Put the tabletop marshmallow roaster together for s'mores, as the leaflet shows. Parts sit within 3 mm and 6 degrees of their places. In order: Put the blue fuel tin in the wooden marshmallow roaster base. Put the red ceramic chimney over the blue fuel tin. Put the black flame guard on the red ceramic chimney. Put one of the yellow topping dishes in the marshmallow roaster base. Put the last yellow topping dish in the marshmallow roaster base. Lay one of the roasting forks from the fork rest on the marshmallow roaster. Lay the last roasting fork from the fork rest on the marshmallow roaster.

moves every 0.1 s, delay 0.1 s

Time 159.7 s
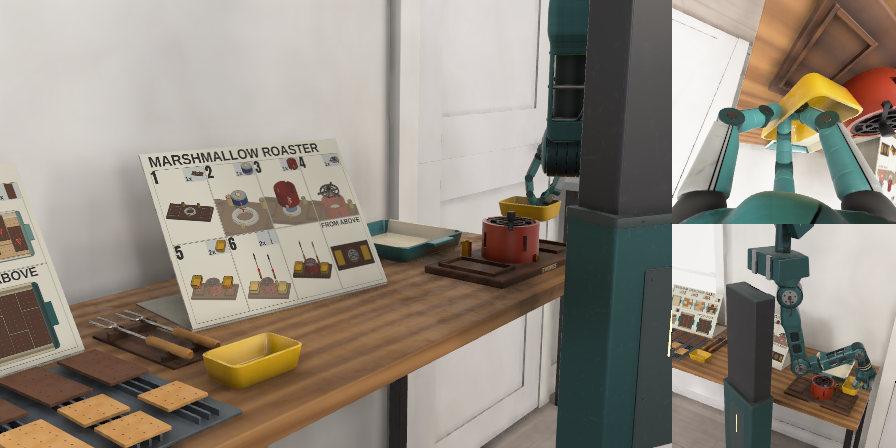C511 R615571685462592505435477428000t500489651i506503651m495503652e606534611

R508519480496500504500
R504519489497500503500
R501516495
R501510499
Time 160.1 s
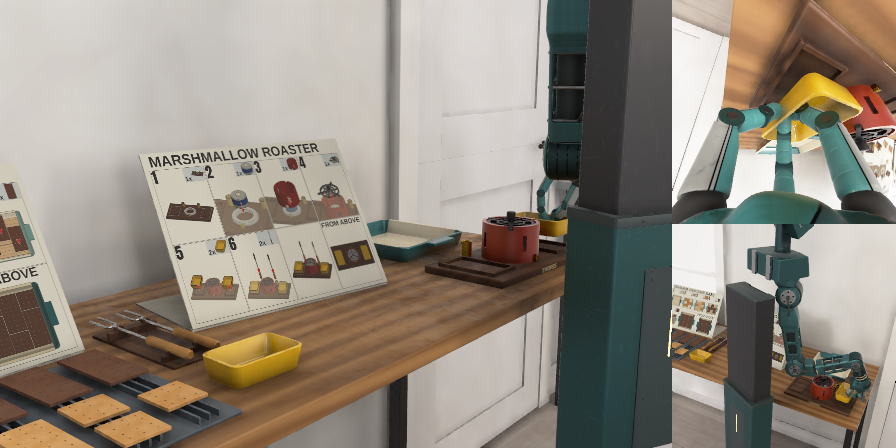C511 R618578678456590500437469429000t500489651i506503651m495503652e606535606

R500504500
R500501500
hold
hold
R500500500501499500500
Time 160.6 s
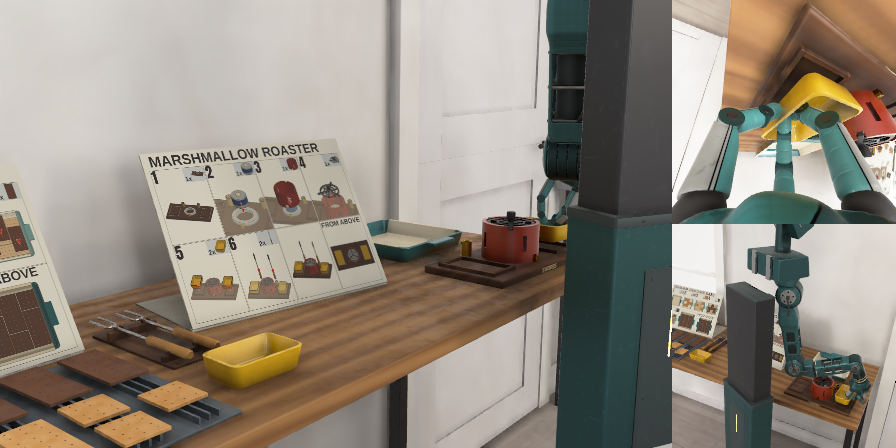C511 R618580678456590500437469429000t500489651i506503651m495503652e606535605

R499501501501498499500
R499502501502498499500
R499503500502498498500
R500504499502499499500
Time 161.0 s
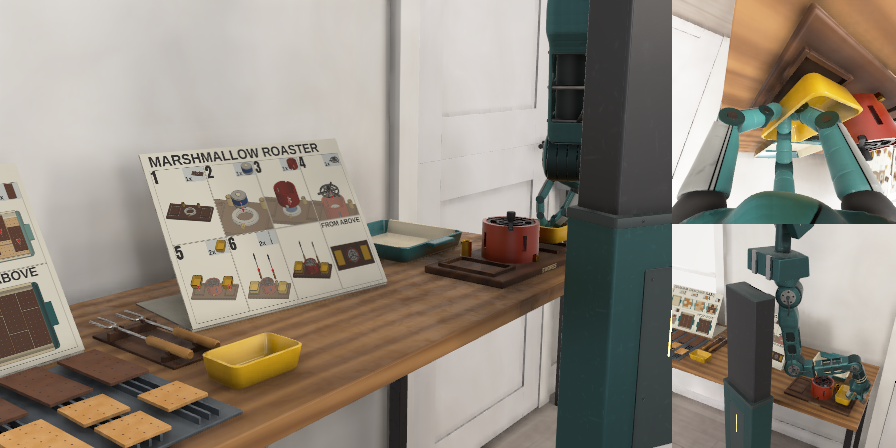C511 R618581678457590501438472427000t500489651i506503651m495503652e606535605

R500504500
R500505500
R500504500
R500505500
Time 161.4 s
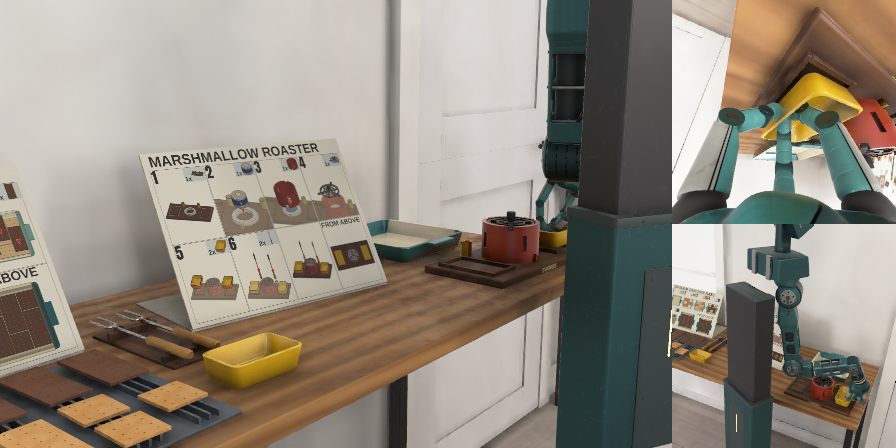C511 R618583678458591502438473426000t500489651i506503651m495503652e605535604

R500504500
R500504500
R500503500
hold
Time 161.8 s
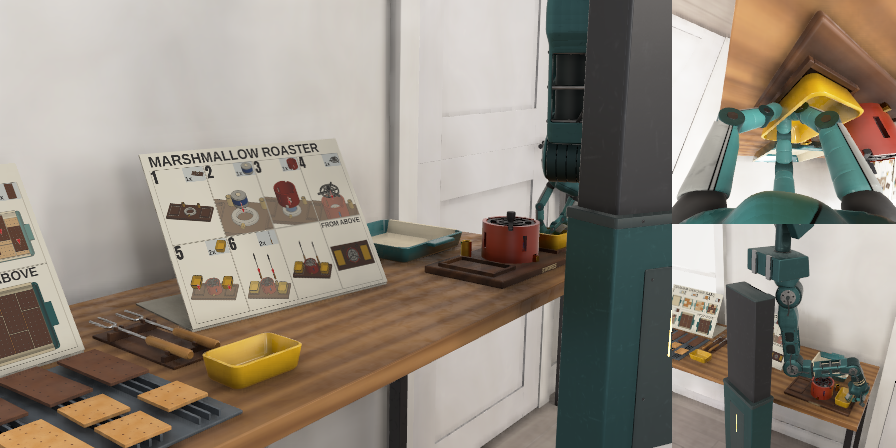C511 R618585678458591502438473426000t500489651i506503651m495503652e605535604

hold
hold
R500499499501500499500
R500498499502500498500
R500498500502500498500
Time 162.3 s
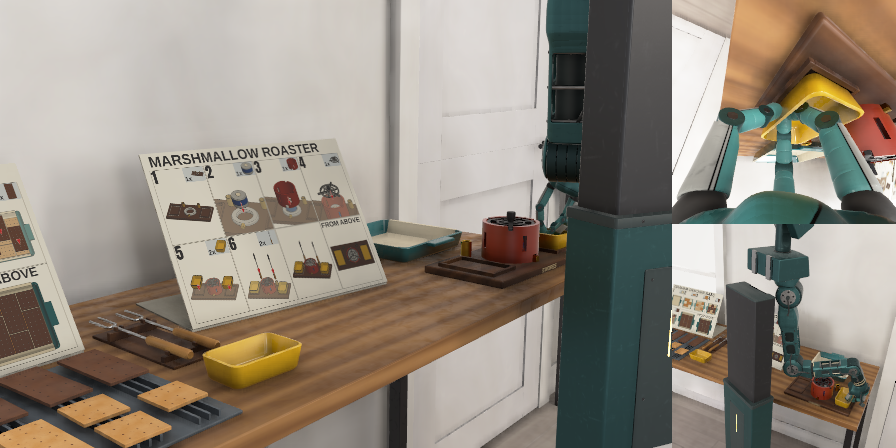C511 R618585678458591503438474426000t500489651i506503651m495503652e605535603

R500498500502500498500
R500499500
R500501500501500499500
R500502500
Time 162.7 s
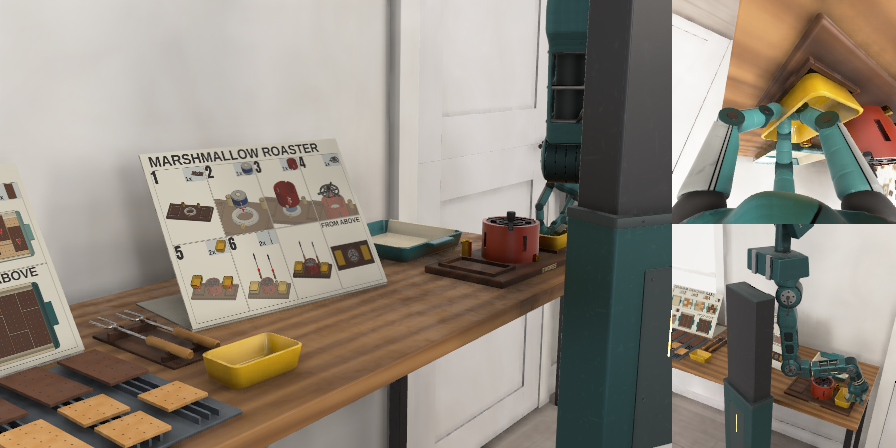C511 R618585678461592505438477425000t500489651i506503651m495503652e604535602

R500502500
R500501500
hold
hold
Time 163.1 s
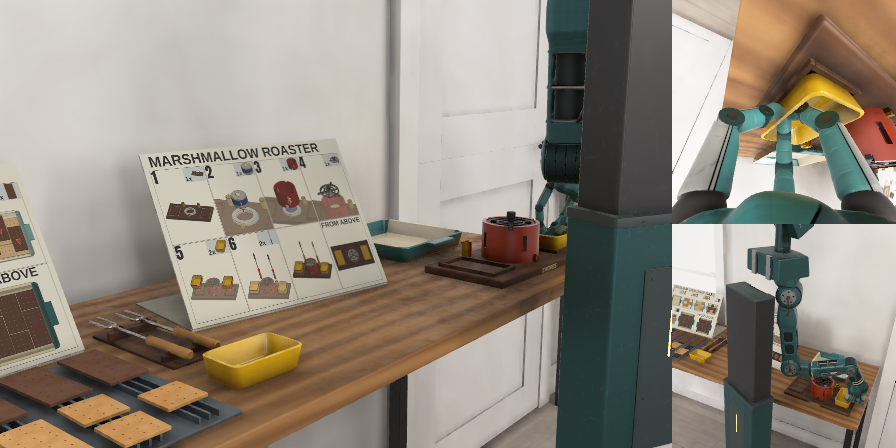C511 R618585678461592506438478425000t500489651i506503651m495503652e604535601

R500499500
hold
R500498500
R500497501
R501498501500500499500
R501501500
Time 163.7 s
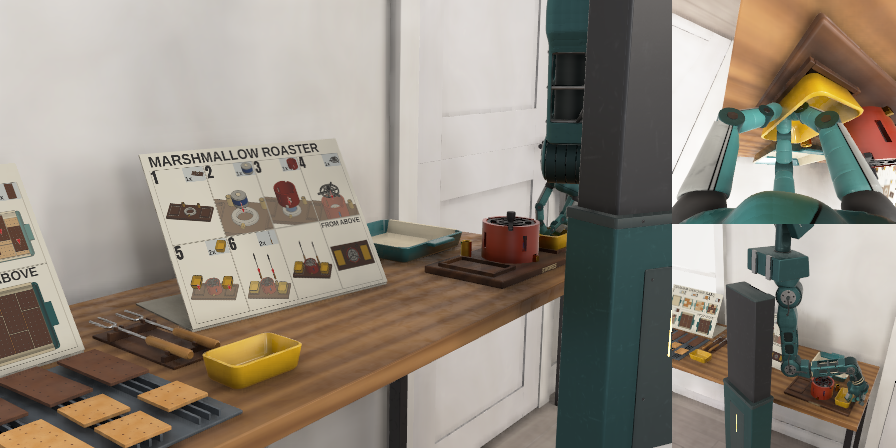C511 R618585678461592505437478425000t500489651i506503651m495503652e604535601

R500502500
R500502500
hold
hold
R500501500t500512493i483490488m517490488
